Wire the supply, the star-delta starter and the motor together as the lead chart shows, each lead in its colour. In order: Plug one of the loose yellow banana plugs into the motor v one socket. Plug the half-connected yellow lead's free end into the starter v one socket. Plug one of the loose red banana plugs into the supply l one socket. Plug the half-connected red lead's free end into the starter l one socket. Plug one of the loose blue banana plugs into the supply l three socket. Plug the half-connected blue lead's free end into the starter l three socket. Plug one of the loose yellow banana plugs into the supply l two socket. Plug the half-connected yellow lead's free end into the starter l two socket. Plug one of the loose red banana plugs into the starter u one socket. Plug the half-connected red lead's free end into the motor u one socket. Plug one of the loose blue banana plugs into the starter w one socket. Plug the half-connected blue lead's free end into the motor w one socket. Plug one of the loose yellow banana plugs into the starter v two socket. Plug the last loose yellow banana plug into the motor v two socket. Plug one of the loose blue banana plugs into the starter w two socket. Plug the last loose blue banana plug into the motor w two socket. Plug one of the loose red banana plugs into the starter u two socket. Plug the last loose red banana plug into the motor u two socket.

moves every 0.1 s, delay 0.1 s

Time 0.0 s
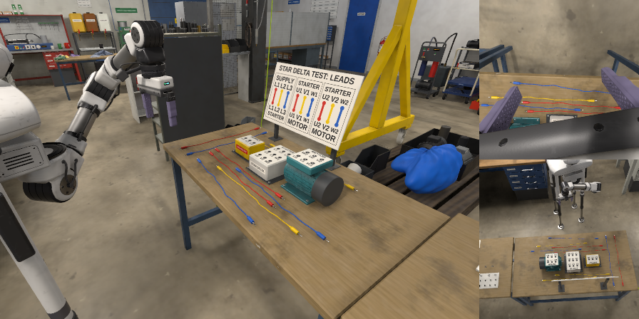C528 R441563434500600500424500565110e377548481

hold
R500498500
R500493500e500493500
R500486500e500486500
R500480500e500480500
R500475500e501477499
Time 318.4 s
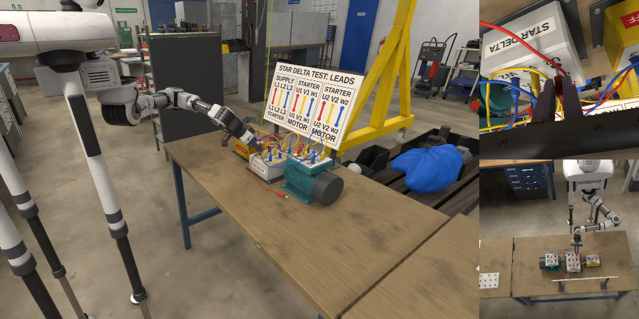C528 R521623509561573529459499591011e421577556

R493500507e490496503
R493500507
R495500505
hold
R501500499
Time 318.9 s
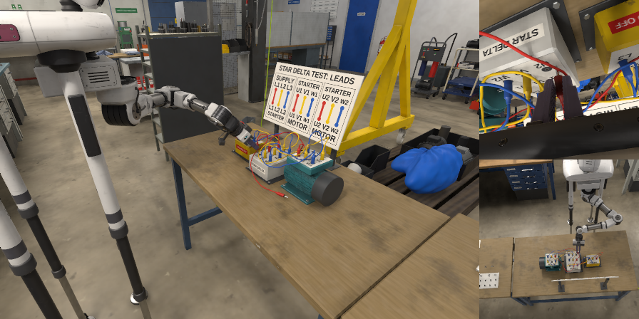C528 R518623511561573529458499591011e417576557

R505500495
R507500492
R508499491
R506498493
R504498496
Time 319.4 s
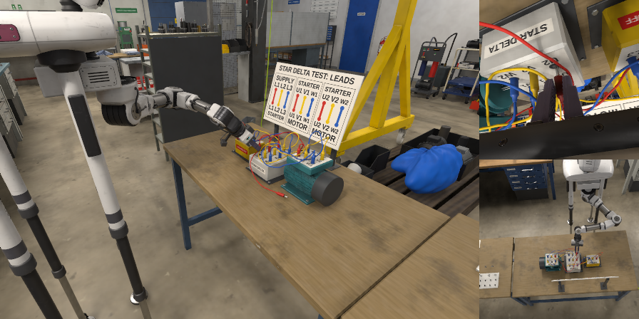C528 R521622508561573529458499591011e422577556

hold
hold
hold
hold
hold
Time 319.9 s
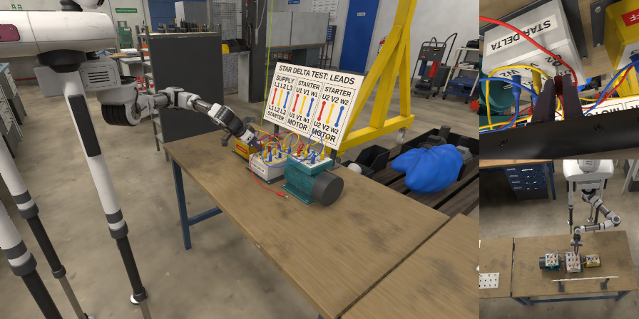C528 R521622508561573529458499591011e423577556

R499501502
R498501503
R498503503
R499504501
R500505500
R500506500
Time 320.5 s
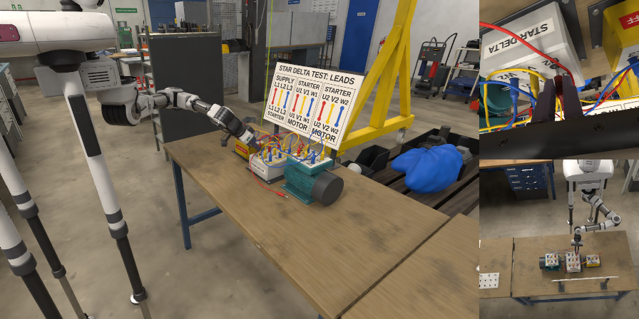C528 R521623509562573529459499591011e421577556

R500508500e502500499
R500509501
R500508501
R500509502
R500509502
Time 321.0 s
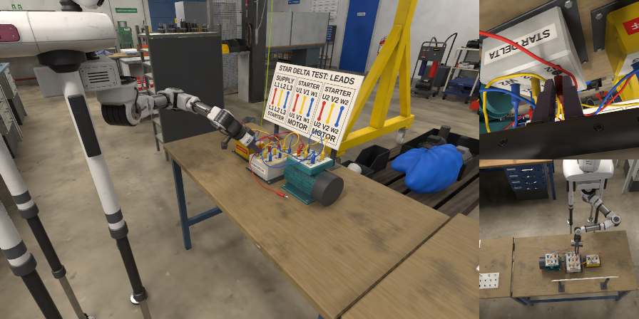C528 R521626508562573529459499591011e421578556

R499510502
R500512502
R500512502
hold
hold
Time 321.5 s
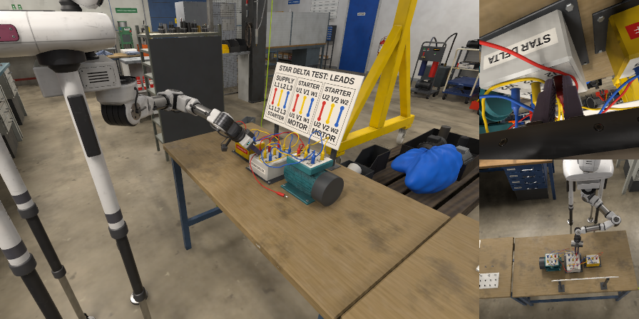C528 R521627508563572529459499591011e421580556

R499508502
R499505501
R499503501
R499501501
R499499501
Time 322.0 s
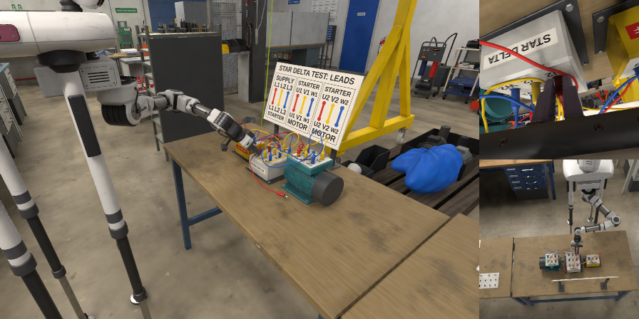C528 R521627508562573529459499591011e421580556

R500497501
hold
R500498501
hold
hold
R500500500500500500500
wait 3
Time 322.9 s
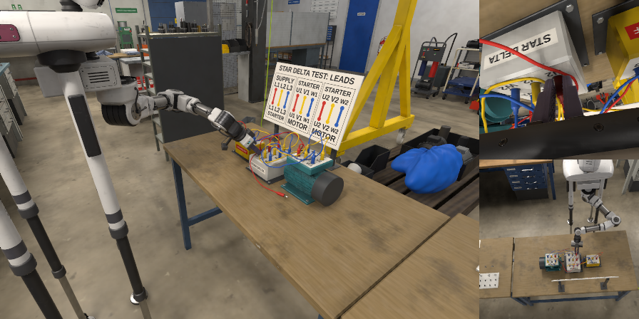C528 R521627508561574529459499591011e421580556

R500500500500500500514
R500500500500500500510
hold
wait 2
R498497500
R496493499501499500500
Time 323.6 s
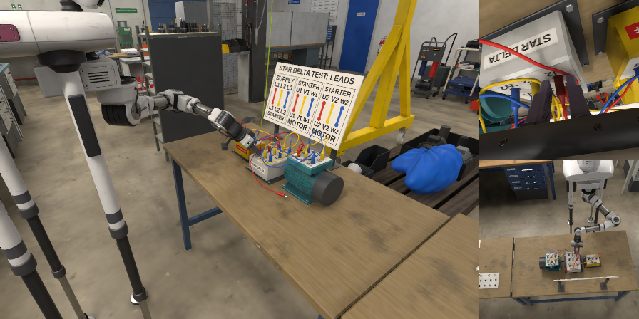C528 R521627508561574529459499591021e421579556

R492486497
R488480494
R483472493e494484504
R479465491e492482505
R477460489e495479503
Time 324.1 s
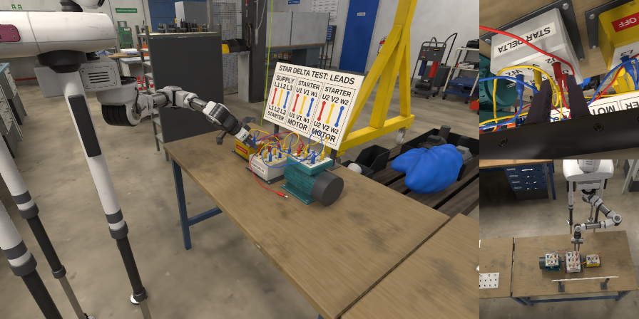C528 R514615506561573530458498591021e419574557

R479458486e498478503
R487459481500500500500e511477499
R497460476
R508465473
R516470475
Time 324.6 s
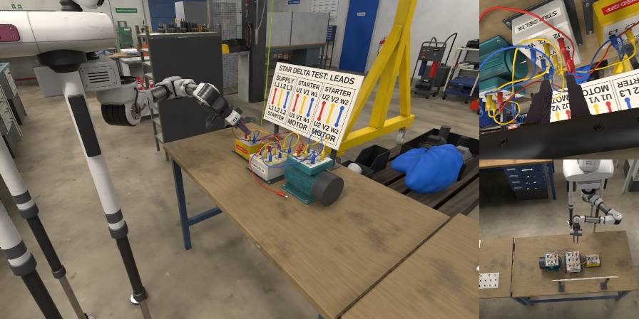C528 R509595496561573530458498591021e427563555

R517479480e530485488
R514486486e521487490
R508493493
R503497497
hold
